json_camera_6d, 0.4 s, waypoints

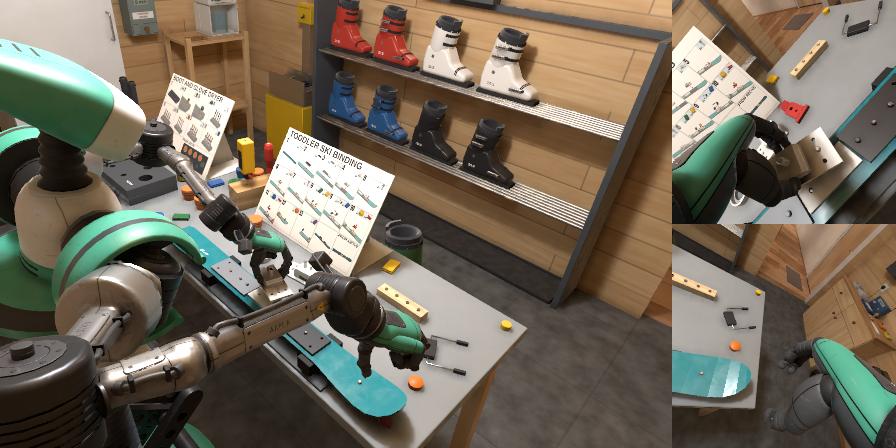R 82 223 743, -4 83 56, 92 -19 34, 56, tips 15 11 124, 24 82 125, 6 83 125, -10 40 66, -21 39 60. L -154 121 1103, -5 83 56, -87 24 -43, 36, tips 15 -21 124, 24 -72 125, 6 -72 125, -10 -42 56, -22 -42 51. Base. Camera 817, 5 -83 -55
{"right": {"position": [0.082, 0.223, 0.743], "rotation": [-0.386, -0.525, 0.759, 0.922, -0.186, 0.340], "gripper": 0.056, "thumb": [0.015, 0.011, 0.124], "index": [0.024, 0.082, 0.125], "middle": [0.006, 0.083, 0.125], "ring": [-0.010, 0.040, 0.066], "little": [-0.021, 0.039, 0.060]}, "left": {"position": [-0.154, 0.121, 1.103], "rotation": [0.488, 0.509, -0.709, -0.871, 0.238, -0.429], "gripper": 0.036, "thumb": [0.015, -0.021, 0.124], "index": [0.024, -0.072, 0.125], "middle": [0.006, -0.072, 0.125], "ring": [-0.010, -0.042, 0.056], "little": [-0.022, -0.042, 0.051]}, "base": [0.000, 0.000, 0.000]}

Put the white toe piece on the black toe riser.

{"right": {"position": [0.082, 0.223, 0.743], "rotation": [-0.386, -0.526, 0.758, 0.922, -0.186, 0.340], "gripper": 0.056, "thumb": [0.015, 0.011, 0.124], "index": [0.024, 0.081, 0.125], "middle": [0.006, 0.083, 0.125], "ring": [-0.010, 0.040, 0.065], "little": [-0.021, 0.039, 0.060]}, "left": {"position": [-0.095, 0.172, 1.029], "rotation": [0.645, 0.450, -0.618, -0.763, 0.334, -0.553], "gripper": 0.022, "thumb": [0.017, -0.047, 0.117], "index": [0.023, -0.059, 0.122], "middle": [0.005, -0.059, 0.121], "ring": [-0.011, -0.042, 0.057], "little": [-0.021, -0.041, 0.051]}, "base": [0.000, 0.000, 0.000]}
